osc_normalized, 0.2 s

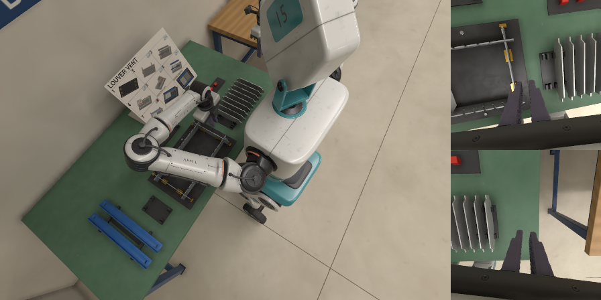R 399 -370 152, 0 -1 -100, -8 -100 1, 14. L 358 72 110, 1 -11 -99, 9 -99 11, 13. Base. Camera -31 382 929, 29 -26 -92, -78 -62 -7

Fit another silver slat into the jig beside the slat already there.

[0.000, 0.000, 0.000, 0.000, 0.000, 0.000, 0.78, 0.011, -0.277, -0.034, 0.079, 0.001, 0.000, 0.79, 0.000, 0.000, 0.000]
